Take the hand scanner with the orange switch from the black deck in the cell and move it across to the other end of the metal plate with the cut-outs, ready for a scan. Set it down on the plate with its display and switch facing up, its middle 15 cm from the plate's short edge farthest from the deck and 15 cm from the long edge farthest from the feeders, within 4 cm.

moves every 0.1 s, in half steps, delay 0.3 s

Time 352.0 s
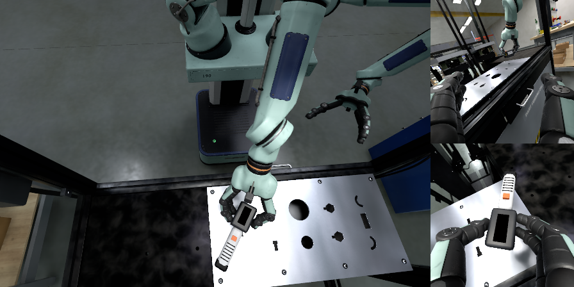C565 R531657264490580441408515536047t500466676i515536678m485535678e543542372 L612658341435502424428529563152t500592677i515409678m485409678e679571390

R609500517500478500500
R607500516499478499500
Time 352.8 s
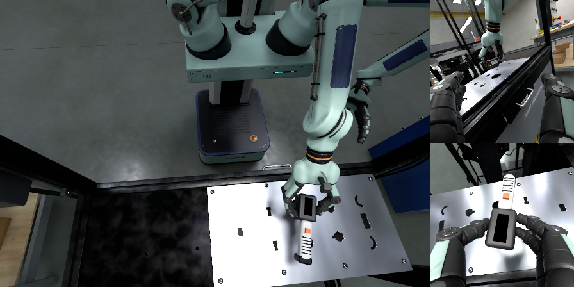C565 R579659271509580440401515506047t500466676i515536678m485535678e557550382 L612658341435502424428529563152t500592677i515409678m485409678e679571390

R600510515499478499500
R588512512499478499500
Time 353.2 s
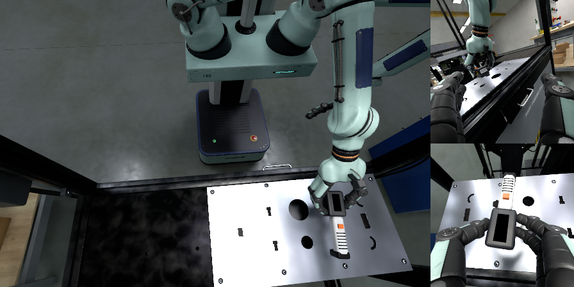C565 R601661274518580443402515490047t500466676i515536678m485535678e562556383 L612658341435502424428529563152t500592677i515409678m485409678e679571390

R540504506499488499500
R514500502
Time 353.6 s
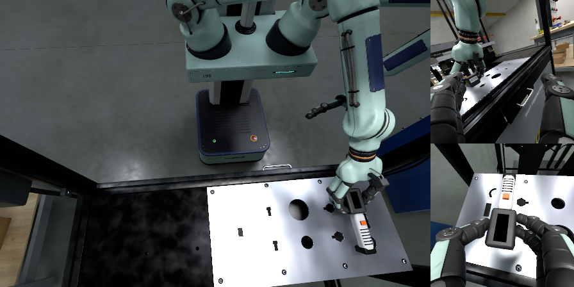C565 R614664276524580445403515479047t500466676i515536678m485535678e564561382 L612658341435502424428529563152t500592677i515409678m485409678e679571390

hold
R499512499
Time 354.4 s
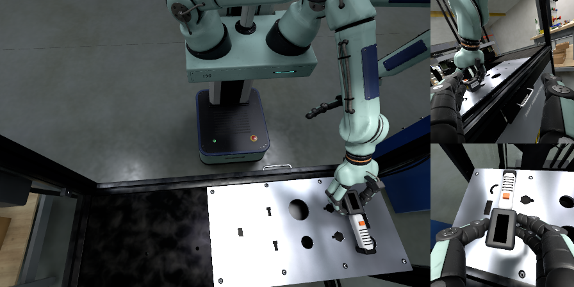C565 R615670276525580445404515478047t500466676i515536678m485535678e564564379 L612658341435502424428529563152t500592677i515409678m485409678e679571390

hold
R499506499503500500500t500517495i500486496m500485496
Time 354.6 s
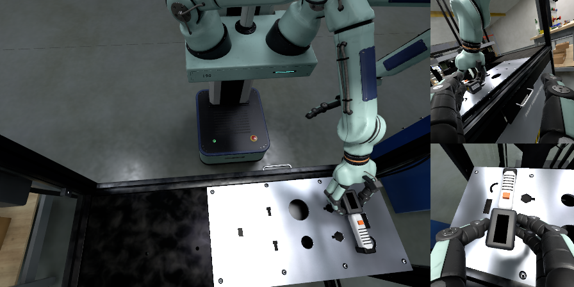C565 R615671276525579444404515478047t500466676i515536678m485535678e565565379 L612658341435502424428529563152t500592677i515409678m485409678e679571390

Rt500506499i500495499m500495499
R497506500t500499500i500500501m500501500
Ri500501501
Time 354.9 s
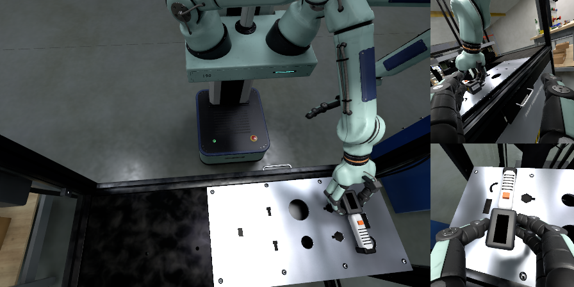C565 R615671276525579444404515478047t500466676i515536678m485535678e565565379 L612658342435502424428529563152t500592677i515409678m485409678e679571390

Ri500501500m500501500
R500498500t500501500i500502500m500501500
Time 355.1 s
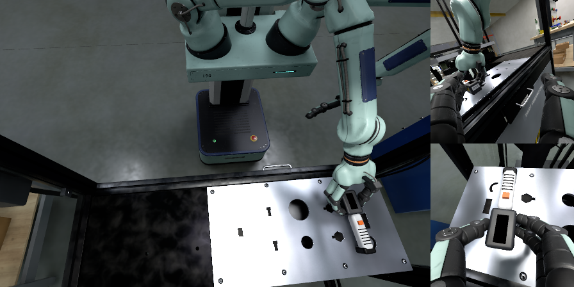C565 R615671276525579445404515478048t500465676i515535677m485535678e565565379 L612658342435502424428529563152t500592677i515409678m485409678e679571390

R499486507t500499500i500503500m500503500
R497472516t500493500i500507500m500507500
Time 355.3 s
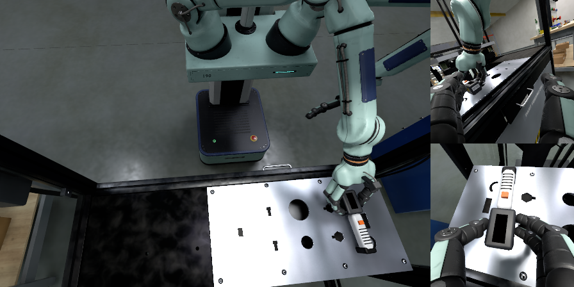C565 R615672276525580445404515478051t500463677i515536678m485536678e565565379 L612658341435502424428529563152t500592677i515409678m485409678e679571390

R496456529503500500500t500488500i500509500m500510500
R496442537t500486500i500511500m500511500
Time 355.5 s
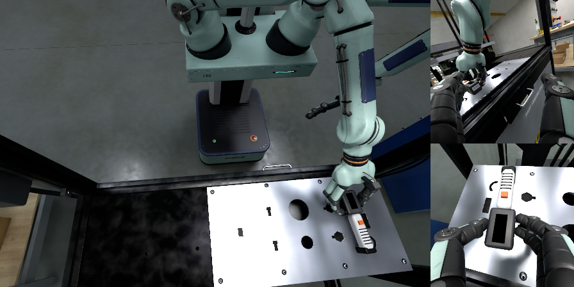C565 R615672276525580445404515478052t500463677i515537678m485537678e564564379 L612658341435502424428529563152t500592677i515409678m485409678e679571390

R494432546503500503500t500491500m500507500
R493426556503500503500t500496500i500504500
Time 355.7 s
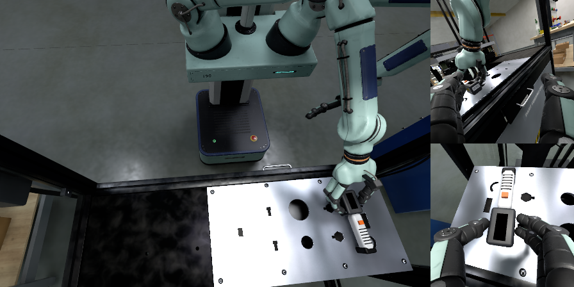C565 R614669277525580445404515478056t500461677i515539678m485539678e564563380 L612658341435502424428529563152t500592677i515409678m485409678e679571390

R492424560503500503500
R490424559504502501500
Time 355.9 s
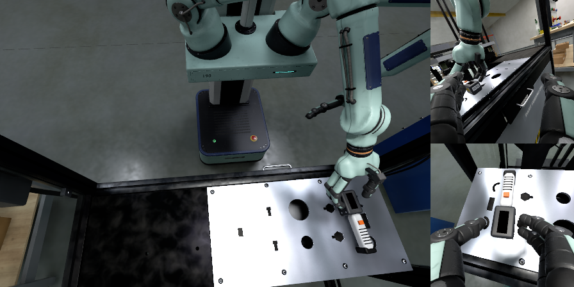C565 R614661282525580446404516478075t500450677i515547678m485548678e563554387 L612658341435502424428529563152t500592677i515409678m485409678e679571390

R489432554504502501500
R490440550503500503500
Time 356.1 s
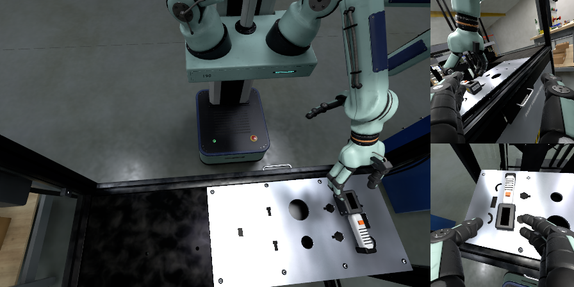C565 R613655287525581447404515478078t500449677i515549678m485549678e562551390 L612658341435502424428529563152t500592677i515409678m485409678e679571390

R491452543
R493462534503500503500
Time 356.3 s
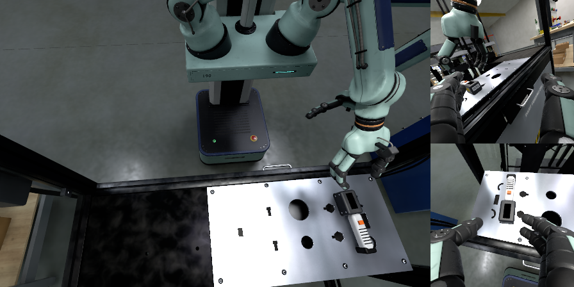C565 R612647293525582448404516479078t500449677i515549678m485549678e560545397 L612658341435502424428529563152t500592677i515409678m485409678e679571390

R497480519
R499492504
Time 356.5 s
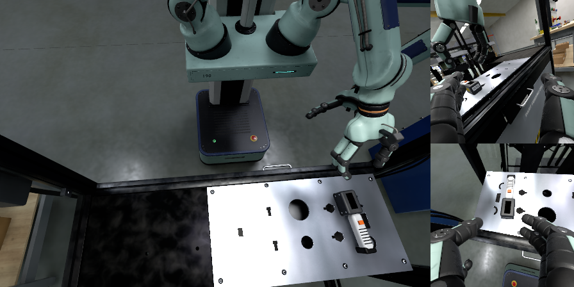C565 R611639300524582448403515479078t500449677i515549678m485549678e558538406 L612658341435502424428529563152t500592677i515409678m485409678e679571390

hold
hold
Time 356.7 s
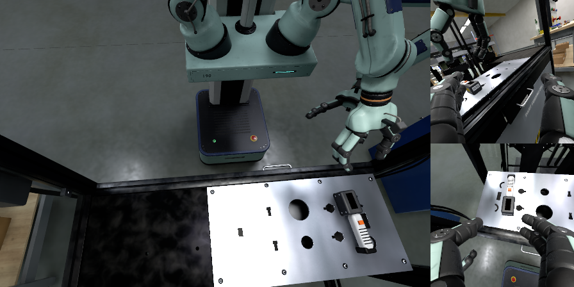C565 R610636303524583449403515479078t500449677i515549678m485549678e557537408 L612658342435502424428529563152t500592677i515409678m485409678e679571390

hold
hold
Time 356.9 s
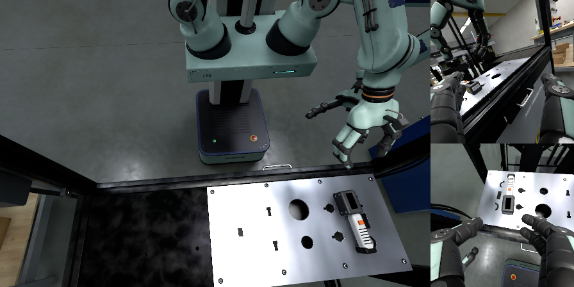C565 R610636303524583449403515479078t500449677i515549678m485549678e557537409 L612658341435502424428529563152t500592677i515409678m485409678e679571390

hold
hold
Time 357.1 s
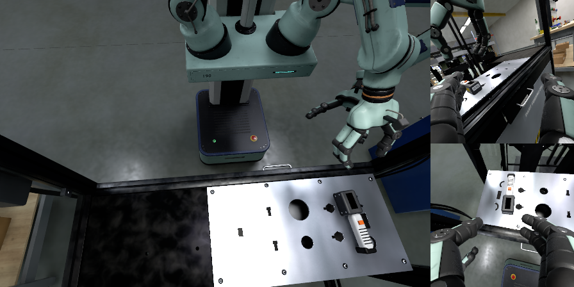C565 R610636304523583450403515479078t500449677i515549678m485549678e557537409 L612658341435502424428529563152t500592677i515409678m485409678e679571390

hold
hold
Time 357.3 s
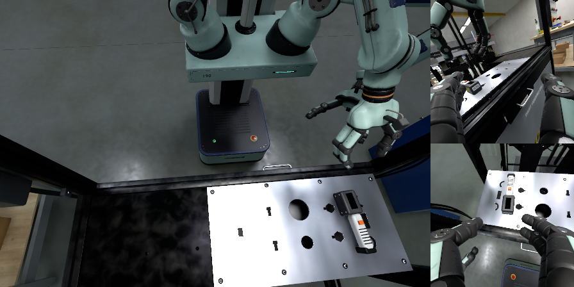C565 R610636304523583450403515479078t500449677i515549678m485549678e557537409 L612658341435502424428529563152t500592677i515409678m485409678e679571390

hold
hold
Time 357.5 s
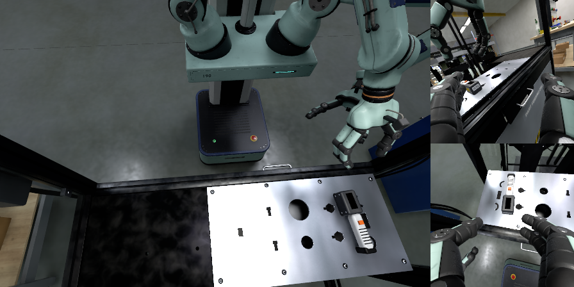C565 R610636304523583450403515479078t500449677i515549678m485549678e557537409 L612658341435502424428529563152t500592677i515409678m485409678e679571390

hold
hold
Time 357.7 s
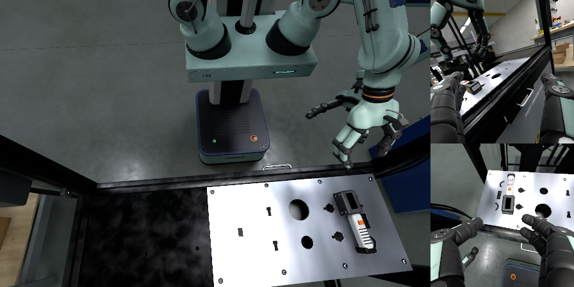C565 R610636304523583450403515479078t500449677i515549678m485549678e557537409 L612658341435502424428529563152t500592677i515409678m485409678e679571390

done
